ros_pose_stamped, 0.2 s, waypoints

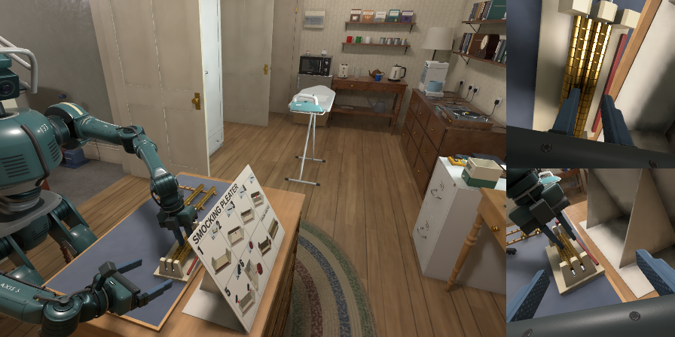R 662 -159 959, 27 92 -28, 96 -29 0, 110. L 649 30 905, 24 2 -97, 96 10 24, 28. Base. Camera 1064 -587 1534, -27 85 -45, 95 32 2
right_pose: {position: {x: 0.6620, y: -0.1594, z: 0.9587}, orientation: {x: -0.641, y: -0.477, z: -0.482, w: 0.360}}
right_gripper: {position: 0.1100}
left_pose: {position: {x: 0.6493, y: 0.0300, z: 0.9053}, orientation: {x: 0.664, y: 0.738, z: 0.091, w: 0.082}}
left_gripper: {position: 0.0276}
base: {forward: 0.0000, left: 0.0000, turn_left: 0.000}

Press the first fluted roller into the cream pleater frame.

right_pose: {position: {x: 0.6622, y: -0.1594, z: 0.9587}, orientation: {x: -0.641, y: -0.477, z: -0.482, w: 0.360}}
left_pose: {position: {x: 0.6431, y: 0.0308, z: 0.9264}, orientation: {x: 0.664, y: 0.738, z: 0.090, w: 0.082}}
left_gripper: {position: 0.0336}
base: {forward: 0.0001, left: 0.0000, turn_left: 0.000}
